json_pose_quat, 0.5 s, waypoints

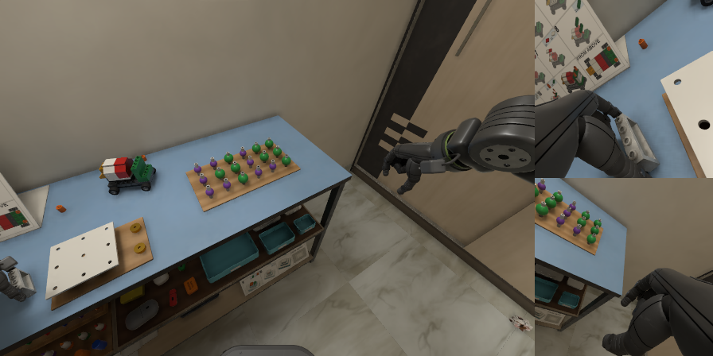R 432 -270 205, 0 -1 -100, 99 17 -1, 26, tips 13 13 105, 13 66 105, 5 37 62, -8 33 56, -18 33 50. L 282 561 33, 0 0 -100, -64 -77 0, 54, tips 13 6 105, 13 -85 105, 5 -36 62, -9 -34 55, -18 -33 50. Base. Head 0 46. Camera 132 0 521, 70 0 -72, 0 -100 0
{"right": {"position": [0.432, -0.270, 0.205], "rotation": [0.000, 0.644, 0.765, -0.004], "gripper": 0.026, "thumb": [0.013, 0.013, 0.105], "index": [0.013, 0.066, 0.105], "middle": [0.005, 0.037, 0.062], "ring": [-0.008, 0.033, 0.056], "little": [-0.018, 0.033, 0.050]}, "left": {"position": [0.282, 0.561, 0.033], "rotation": [0.000, 0.940, -0.342, 0.001], "gripper": 0.054, "thumb": [0.013, 0.006, 0.105], "index": [0.013, -0.085, 0.105], "middle": [0.005, -0.036, 0.062], "ring": [-0.009, -0.034, 0.055], "little": [-0.018, -0.033, 0.050]}, "base": [0.000, 0.000, 0.000], "head": [-0.001, 0.799]}

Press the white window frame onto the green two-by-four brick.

{"right": {"index": [0.013, 0.065, 0.105], "ring": [-0.008, 0.034, 0.055]}, "left": {"gripper": 0.042, "thumb": [0.013, -0.002, 0.105], "index": [0.013, -0.076, 0.105], "middle": [0.005, -0.037, 0.061], "little": [-0.018, -0.033, 0.049]}}
